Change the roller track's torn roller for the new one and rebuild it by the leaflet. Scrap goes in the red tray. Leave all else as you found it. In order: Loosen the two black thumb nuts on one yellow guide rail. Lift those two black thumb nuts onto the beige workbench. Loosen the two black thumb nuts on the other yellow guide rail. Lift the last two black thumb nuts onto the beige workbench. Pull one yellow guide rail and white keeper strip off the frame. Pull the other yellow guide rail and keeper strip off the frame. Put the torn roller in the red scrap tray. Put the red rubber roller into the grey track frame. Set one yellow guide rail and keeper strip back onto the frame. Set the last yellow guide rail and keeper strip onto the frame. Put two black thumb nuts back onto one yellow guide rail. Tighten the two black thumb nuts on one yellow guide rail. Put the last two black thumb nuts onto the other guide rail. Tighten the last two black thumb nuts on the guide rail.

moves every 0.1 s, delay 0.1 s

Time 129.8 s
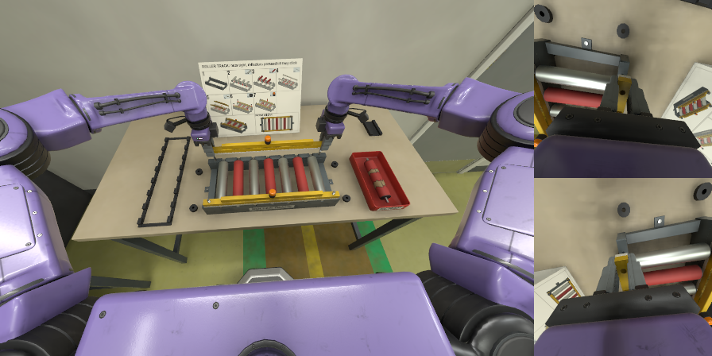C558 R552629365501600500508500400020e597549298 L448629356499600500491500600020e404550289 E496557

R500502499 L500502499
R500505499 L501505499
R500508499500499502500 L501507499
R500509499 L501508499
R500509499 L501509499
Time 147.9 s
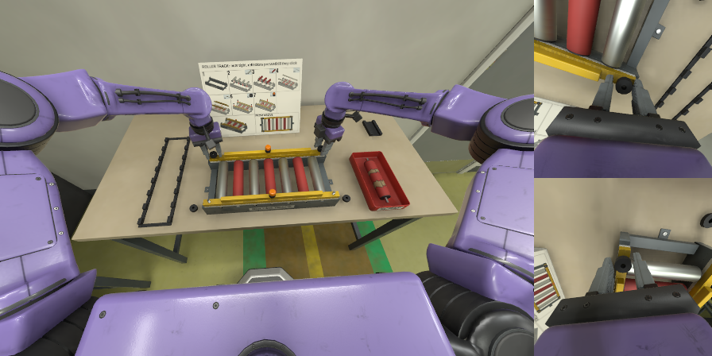C558 R551634365500600499548500412036e597552300 L449634356500600500407500462035e420538289 E496557

R500500499500432500500 L500499500500433500500
R500500500500432500500e507516500 L500500500500433500500e525490498
R500500500500432500500 L500500500500433500500
R500500500500433500500 L500500500500433500500
R500500500500433500500e506515499 L500499500500433500500
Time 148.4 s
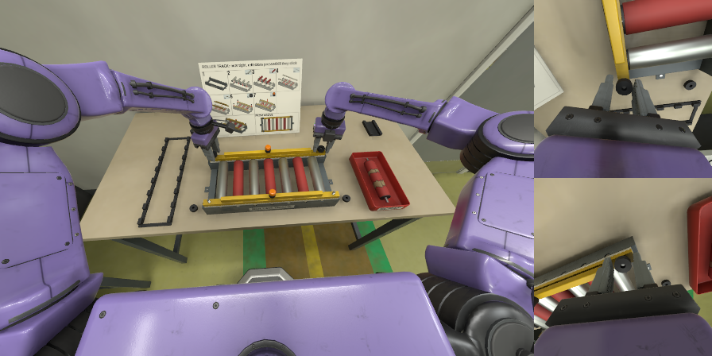C558 R551634365500600499600500507036e601560300 L449634356500600500495500400035e434532289 E496557

R500500499500433500500 L500499500500432500500
R500500500500436500500 L500499500500436500500e524497497
R500500500500455500500 L500500500500455501500
R500500500500477500500
hold
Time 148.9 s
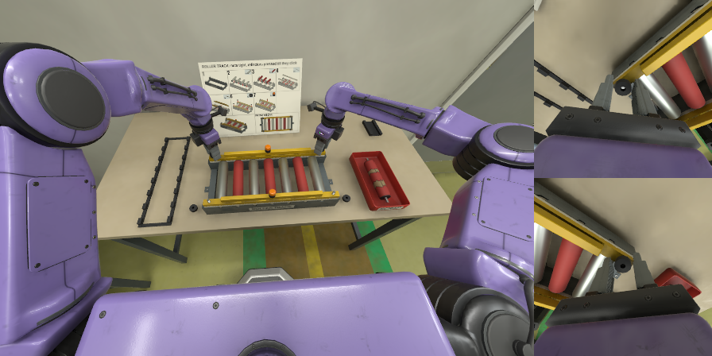C558 R551634365501600500561500579036e602565300 L449634356500600500572500431035e442531288 E496557

hold
hold
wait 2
L499500499
hold
L499499499
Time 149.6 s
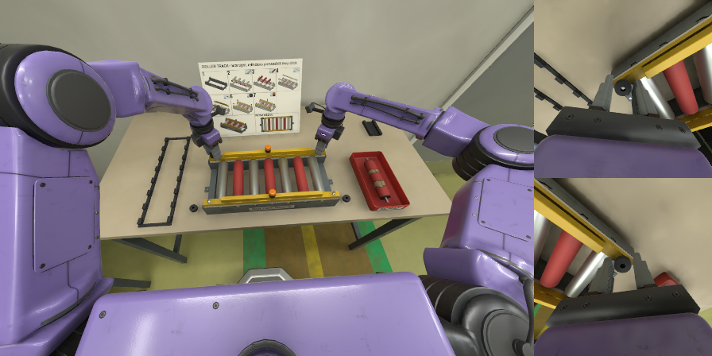C558 R551634365501600500556500583036e603565300 L449634356500600500576500435035e443531288 E496557

hold
hold
hold
R500500500500500500464 L500500500500500500465
hold
hold
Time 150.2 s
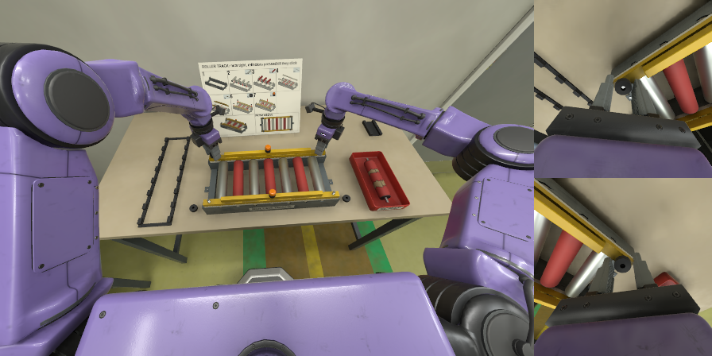C558 R551634365501600500556500583028e603565300 L449634356500600499576500435025e443531288 E496557

hold
R500500500500504500500 L500500500501503500500
R500500500500523500500 L500500500501522500500
R500500500500545500500e498493500 L500500500500545500500
R500500500500560500500 L500500500500561500500
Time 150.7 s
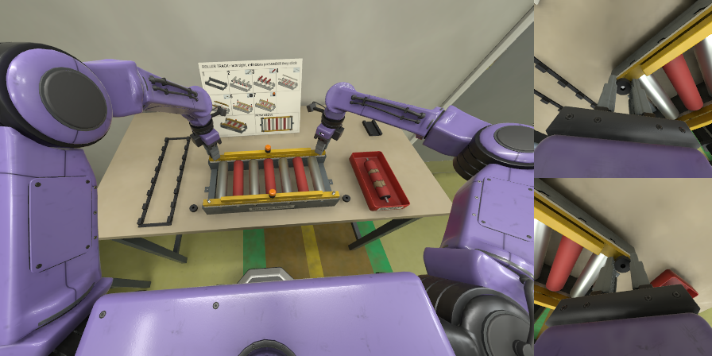C558 R551634364500600500568500574027e602564300 L449634356500600500566500425025e442531288 E496557

R500500500500566500500 L500500500500566499500e470505503
R500500500500567500500 L499500501500567499500
R500500500500568500500e495487500 L499500501500567499500
R500500500500568500500 L499500501500568499500
R500500500500568500500 L499500501500568499500e470511502
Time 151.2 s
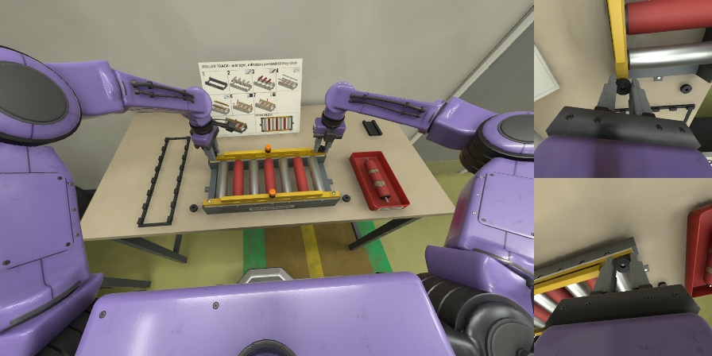C558 R551634365500600499596500473027e600558300 L449634356500600500462500408025e429533289 E496557

R500500500500567500500 L499500501500567500500
R500500500500567500500e494486499 L500500501500567500500e472515502
R500500500501567500500 L500500501500567500500
R500500500501568500500 L500500502500568499500
R500500500500568500500e490483499 L500500502500568499500
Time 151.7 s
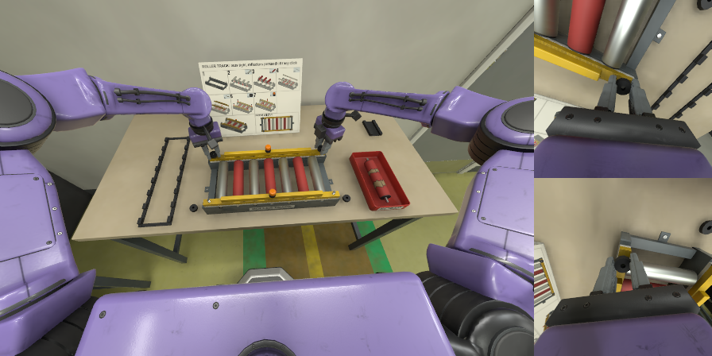C558 R551634365500600500536500407027e597552300 L449634355500600500403500475025e419537289 E496557

R500500500500568500500 L500500502500568500500e478519502
R500500500500568500500 L500500502500567500500
R500500500500568500500 L500500502500567500500
R500500500500567500500e484482499 L501500502500567500500e484520502
R500500500500567500500 L501500501500567500500
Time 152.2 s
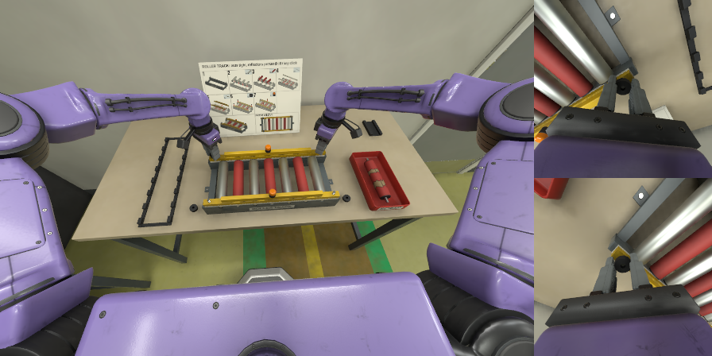C558 R551634365499600500438500421027e592545300 L449634356500600500429500570025e410545290 E496557

R500500500500567500500 L501500501499568500500
R500500500500568500500e479483499 L501500501499568500500e488519501
R500500500500568500500 L501500501500568500500
R500500500500568500500 L501500501500567500500
R500500500500568500500e474487499 L501500501499567500500e492519501
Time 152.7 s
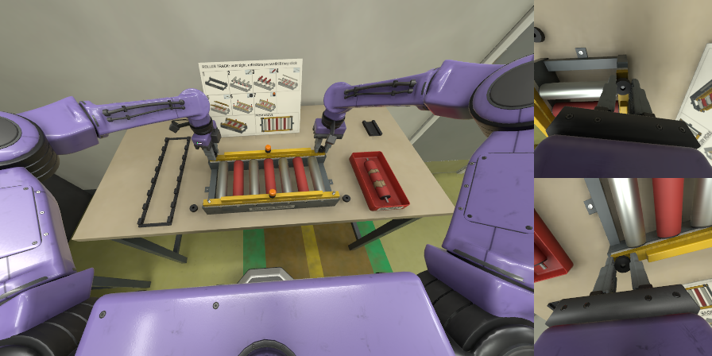C558 R551634365500600500401500512027e583538299 L449634356500600500524500597025e404553290 E496557

R500500500500567500500 L501500501499568500500
R500500500500567500500 L501500500499568500500
R500500500500567500500e473491499 L500500500500568500500e494517500
R499500500500568500500 L500500500500567500500
R499500500500568500500 L500500500500567500500
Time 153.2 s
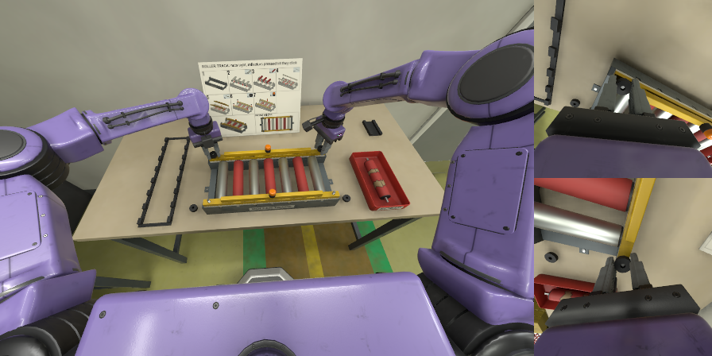C558 R551634365500600500469500595027e569531298 L449634356500600500598500520025e400562290 E496557

R499500500500567500500 L500500500500568500500e495517500
R499500500500567500500 L500500500500568500500
R499500500500567500500e475499499 L500500500500568500500
R499500500500564500500 L499500500500564500500
R499500500500545500500 L499500500500545500500
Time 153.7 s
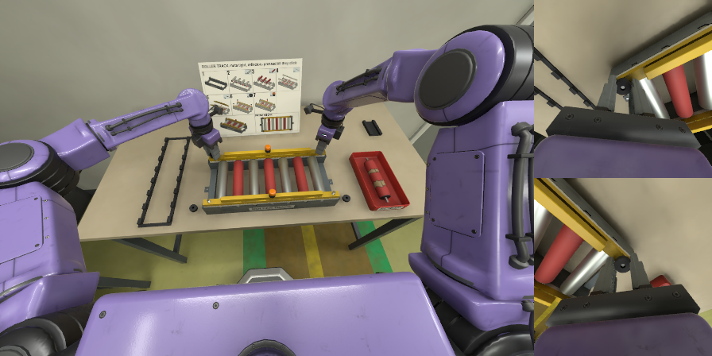C558 R551634365500600500557500582027e559530297 L449634356500600500575500433025e398567290 E496557

hold
hold
R499500500500501500500
hold
hold
R499500500500500500510 L499500500500500500510
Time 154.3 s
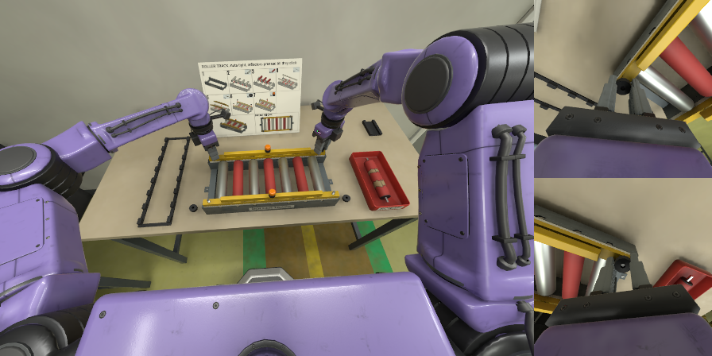C558 R551634365500600500579500561027e554530297 L449634356500600500552500414025e398569290 E496557

R499500500500500500508
R500500500
L501500500
R502500500500496500500 L502500500500496500500
R502500500500477500500 L501500500500477500500e501499501
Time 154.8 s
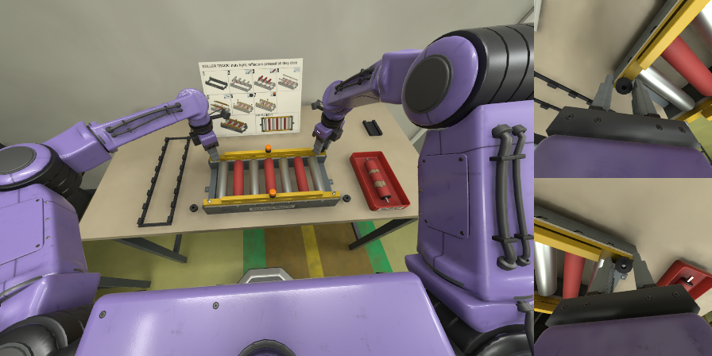C558 R551634365500600500579500561035e555530297 L449634356500600500552500414035e398569290 E496557

R501500500500455500500 L500500500500455500500
R500500500500439500500 L500500500500439500500
R500500500500434500500e528503502 L500500500500434500500
R500499500500433500500 L500500500500433500500
R500499500500433500500 L500500499500432500500e505486501
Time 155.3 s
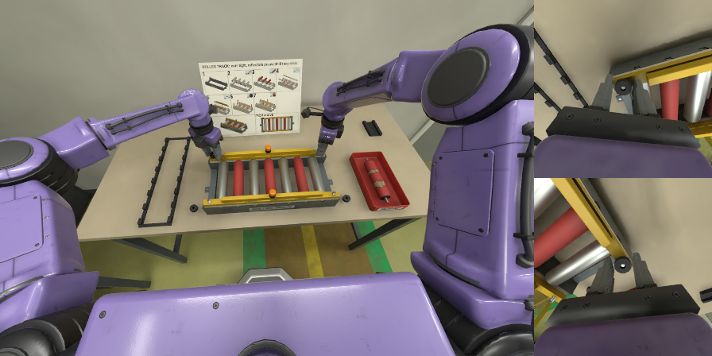C558 R551635365500600500517500599035e562530297 L449635356500600500596500471035e399566290 E496557

R500500500500433500500 L500499500500432500500
R500500500500433500500 L500499499500432500500e506486501
R500500500500432500500 L500499500500432500500
R500500500500432500500e529512502 L500500500500432500500
R500500500500432500500 L500500500500433500500
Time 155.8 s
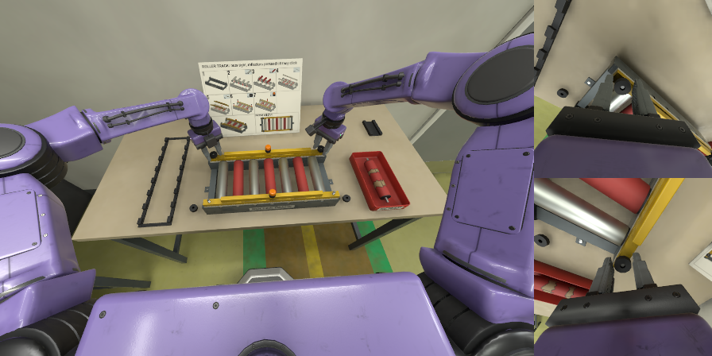C558 R551634365500600501424500565035e574533298 L449634356500600500574500568035e401559290 E496557

R500500500500433500500 L500500500499433500500e509484500
R500500500500433500500 L500499500499433500500
R500500500500433500500e524517501 L500499500500432500500e510485500
R500500500500433500500 L500499500500432500500
R500500500500433500500e522519501 L500500499500432500500
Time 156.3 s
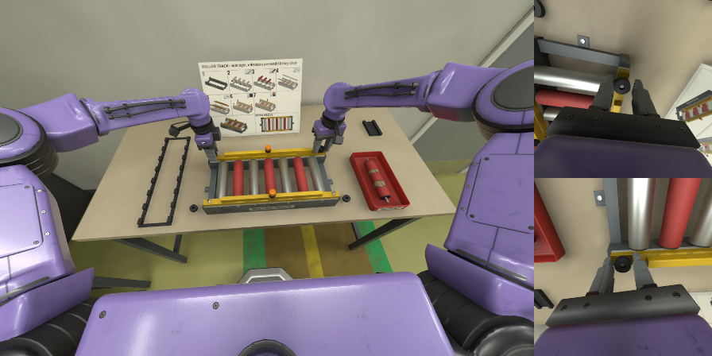C558 R551634365499600500409500459035e587541299 L449634356500600500470500595035e406550290 E496557

R500499500500433500500 L500500500500433500500
R500500499500433500500 L500500500500433500500e516482499
R500500500500432500500 L500500500500433500500
R500500500500432500500 L500499500500432500500e517484499
R500500500501432500500e514518500 L500499500500432500500
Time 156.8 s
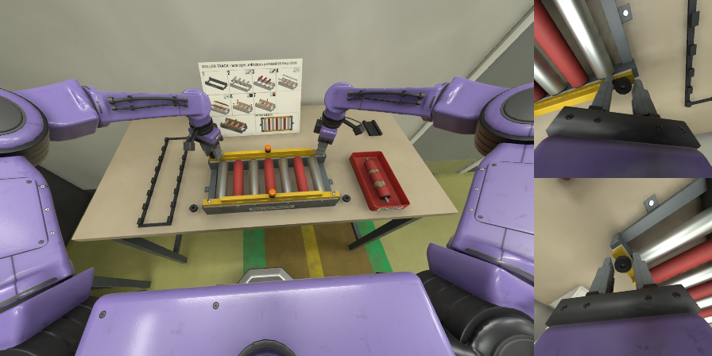C558 R551634365499600500478499402035e593547300 L449634356500600500406500533035e412543290 E496557

R500500499501433500500 L500500500500432500500
R500500499500433500500 L500500500500433500500
R500500500500433500500e509518501 L500499500500433500500
R500500500500432500500 L499499500500433500500
R500501500500432500500 L499499500500432500500e524488498
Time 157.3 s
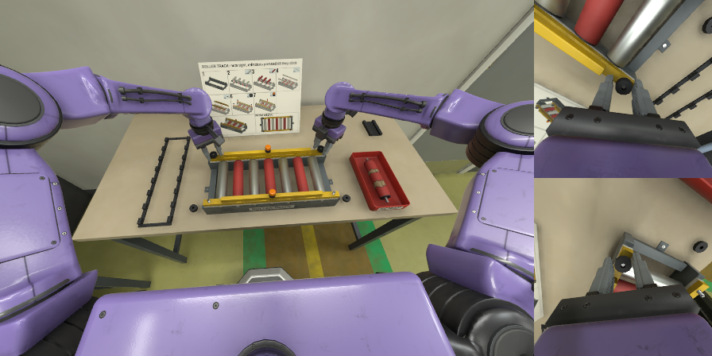C558 R551634365500600499573500431035e598554300 L449634356500600500423500436035e422536289 E496557

R500500500500432500500 L500500500500432500500
R500500500500433500500 L500500499500432500500
R500500500500433500500e506514499 L500500500500433500500
R500500500500433500500 L500499500500433500500
R500500499500432500500 L500500500500433500500e525496497
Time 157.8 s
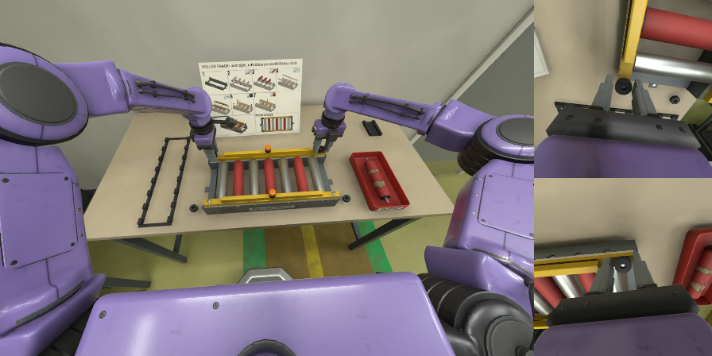C558 R551634365500600499596500527035e601560300 L449634356500600500516500401035e433532288 E496557

R500500500500436500500 L500500500500436500500
R500500500500455500500 L500500500500456500500
L500500500500478500500
hold
R500500500500499500500
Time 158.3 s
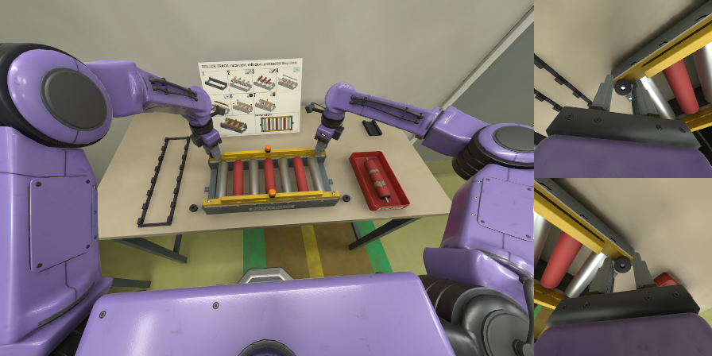C558 R551634365501600500556500583035e602565300 L449634356500600500576499435035e442531288 E496557

hold
hold
R500500499500500500465 L500500499500500500465
hold
hold
hold
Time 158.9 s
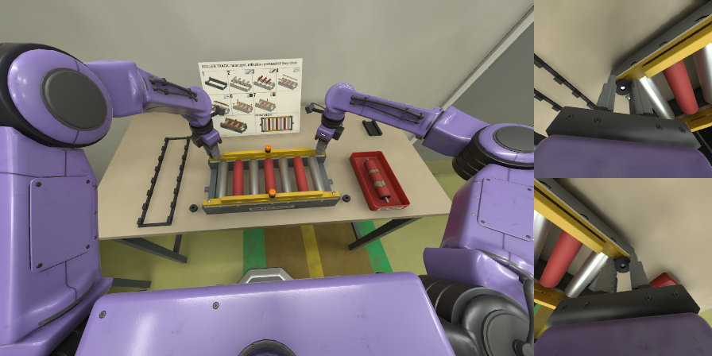C558 R551634364500600500556500583025e602565300 L449634356500600500576499435027e442531288 E496557

R500499500500504500500e501504500 L499499500500504501500
R500499500500523500500 L499500500500523501500
R500500500500545500500 L499500500500545500500e481501501
R500500500500561500500 L499500500501560500500
R500500500500567500500 L499500500501566500500
R500500500500568500500e496487500 L499500500500567500500e470506502
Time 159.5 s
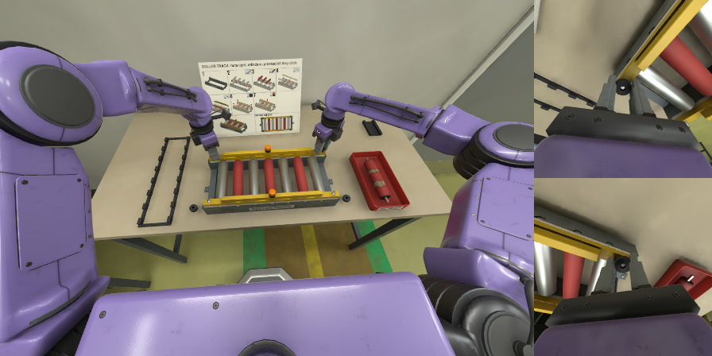C558 R551634365500600499585500552025e602563300 L449634356500600500542500409027e438531288 E496557

R500500500500567500500 L499500501500568500500
R499500500501567500500 L499500501500568500500
R499500500500567500500e494486500 L499500501500568499500
R500500500500568500500 L499500501500568499500
R500500500500568500500 L499500501500568499500e472515502
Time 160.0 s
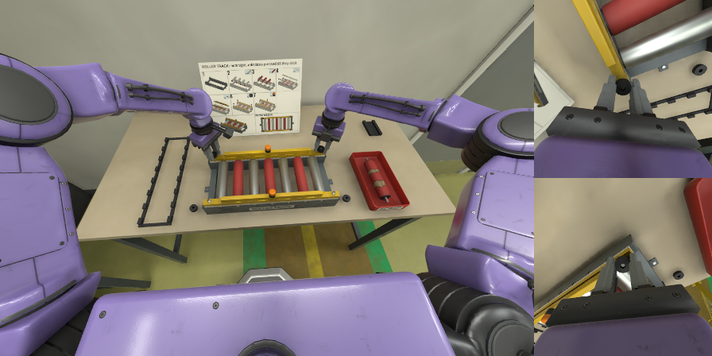C558 R551635365500600499589500454025e599557300 L449634356500600500444500417027e426534289 E496557

R500500500500568500500 L499500502500567500500
R500500500500568500500e491484499 L500500502500567500500e475518502
R500500500500568500500 L500500502500568500500
R500500500500568499500e489484499 L500500502500568500500
R500500500500567500500 L500500502500568499500
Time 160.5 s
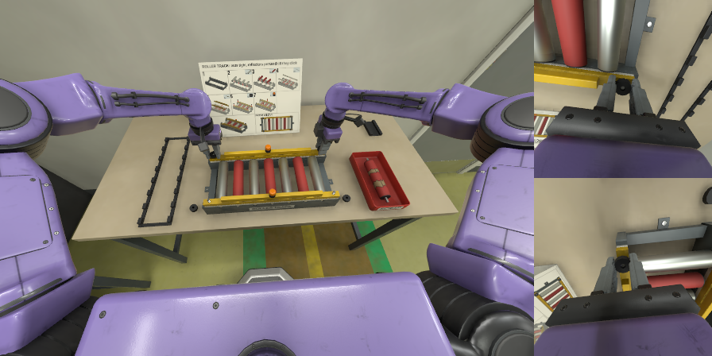C558 R551635365499600500506500400025e596550300 L449634356500600500400500506027e415541290 E496557

R500500500500567500500 L500500502500568499500e481520501
R500500500500568500500 L501500502500568499500
R500500500500568500500 L501500502500567499500
R500500500500568500500e480482500 L501500502500567499500e486519501
R500500500500567500500 L501500501500568499500
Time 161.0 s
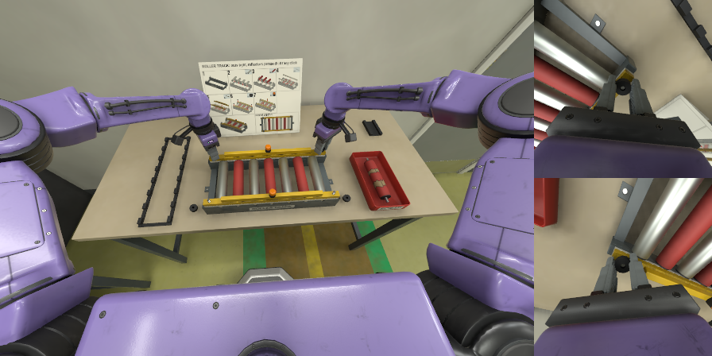C558 R551634365499600501417500444025e589542299 L449634356499600500454500589027e408548290 E496557

R500500500500568500500 L501500501500568499500e487521501
R500500500500568500500 L501500501500568499500
R500500500500568500500e476487499 L501500501500568500500
R500500500500567500500 L501500500500568500500
R500500500500567500500 L501500500500567500500e493518501
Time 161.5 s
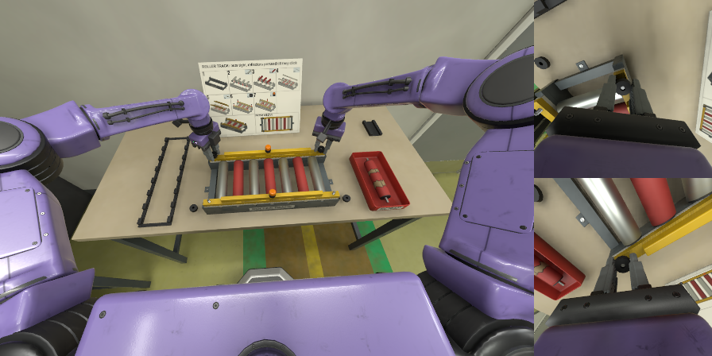C558 R551635365500600501409500542025e579535299 L449634356500600500552500585027e402556290 E496557

R500500500500567500500 L501500500500567500500
R500500500500568500500 L500500500500568500500
R499500500500568500500e472494499 L500500500500568500500e495517500
R499499500500567500500 L500500499500568500500
R499499500500567500500 L500500499500567500500
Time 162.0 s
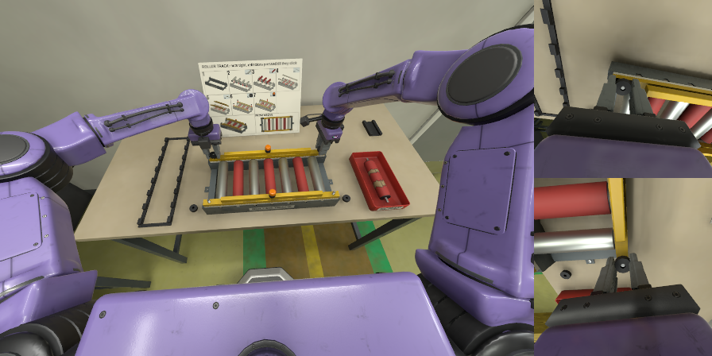C558 R551635365500600500500500600025e564531298 L449635356500600500599500489027e399565290 E496557

R499499500500567500500 L500500499500568500500e497515500
R499500500500564500500 L499500500500564500500
R499499500500545500500 L499500500500545500500
hold
L499500500500507500500
